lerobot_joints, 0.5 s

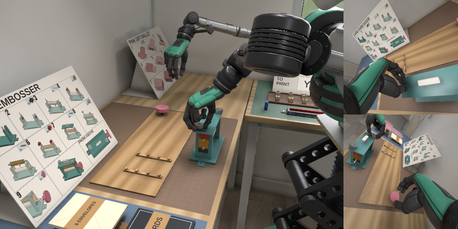R joints 69 66 -44 86 103 -78 -47, 551 -339 914, 0 1 -100, 50 87 1, 28, tips 15 25 124, 23 69 126, 6 68 126, -10 40 66, -22 39 60. L joints 121 22 -113 120 62 -78 109, 457 0 863, -1 2 -100, -99 -11 1, 19, tips 20 -30 124, 24 -65 125, 4 -63 125, -10 -40 59, -21 -40 54. Torso joints 182. Base. Camera 460 859 1295, 9 -90 -42, -99 -10 1
{"right_j1.pos": 68.7, "right_j2.pos": 66.4, "right_j3.pos": -44.3, "right_j4.pos": 85.5, "right_j5.pos": 103.4, "right_j6.pos": -78.0, "right_j7.pos": -47.3, "right_grip.pos": 30, "right_thumb_x.pos": 15.2, "right_thumb_y.pos": 25.0, "right_thumb_z.pos": 124.3, "right_index_x.pos": 23.2, "right_index_y.pos": 68.5, "right_index_z.pos": 125.6, "right_middle_x.pos": 6.1, "right_middle_y.pos": 68.1, "right_middle_z.pos": 125.6, "right_ring_x.pos": -9.7, "right_ring_y.pos": 39.9, "right_ring_z.pos": 66.4, "right_little_x.pos": -21.6, "right_little_y.pos": 38.7, "right_little_z.pos": 59.7, "left_j1.pos": 121.0, "left_j2.pos": 22.3, "left_j3.pos": -112.8, "left_j4.pos": 119.7, "left_j5.pos": 61.9, "left_j6.pos": -78.2, "left_j7.pos": 108.8, "left_grip.pos": 19, "left_thumb_x.pos": 20.5, "left_thumb_y.pos": -30.4, "left_thumb_z.pos": 124.1, "left_index_x.pos": 23.7, "left_index_y.pos": -64.7, "left_index_z.pos": 124.8, "left_middle_x.pos": 3.8, "left_middle_y.pos": -63.3, "left_middle_z.pos": 125.2, "left_ring_x.pos": -9.9, "left_ring_y.pos": -40.2, "left_ring_z.pos": 59.1, "left_little_x.pos": -21.2, "left_little_y.pos": -39.8, "left_little_z.pos": 53.5, "t1.pos": 182.1, "forward.pos": 0.0, "left.pos": 0.0, "turn_left.pos": 0.0}

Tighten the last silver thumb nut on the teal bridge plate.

{"right_j1.pos": 70.0, "right_j2.pos": 67.0, "right_j3.pos": -45.6, "right_j4.pos": 85.8, "right_j5.pos": 104.2, "right_j6.pos": -77.7, "right_j7.pos": -47.4, "right_grip.pos": 29, "right_thumb_x.pos": 14.4, "right_thumb_y.pos": 24.4, "right_thumb_z.pos": 124.3, "right_index_x.pos": 23.2, "right_index_y.pos": 68.6, "right_index_z.pos": 125.5, "right_middle_x.pos": 6.0, "right_middle_y.pos": 68.2, "right_middle_z.pos": 125.6, "right_ring_x.pos": -9.9, "right_ring_y.pos": 40.0, "right_ring_z.pos": 65.6, "right_little_x.pos": -20.7, "right_little_y.pos": 38.7, "right_little_z.pos": 59.8, "left_j1.pos": 126.6, "left_j2.pos": 36.3, "left_j3.pos": -121.0, "left_j4.pos": 120.2, "left_j5.pos": 73.7, "left_j6.pos": -36.3, "left_j7.pos": 42.8, "left_grip.pos": 0, "left_thumb_x.pos": 17.3, "left_thumb_y.pos": -50.9, "left_thumb_z.pos": 117.0, "left_index_x.pos": 22.2, "left_index_y.pos": -52.8, "left_index_z.pos": 121.2, "left_middle_x.pos": 5.4, "left_middle_y.pos": -53.6, "left_middle_z.pos": 121.5, "left_ring_x.pos": -9.9, "left_ring_y.pos": -41.2, "left_ring_z.pos": 56.9, "left_little_x.pos": -21.8, "left_little_y.pos": -41.2, "left_little_z.pos": 51.1, "t1.pos": 180.0, "forward.pos": 0.3, "left.pos": 0.1, "turn_left.pos": 0.0}
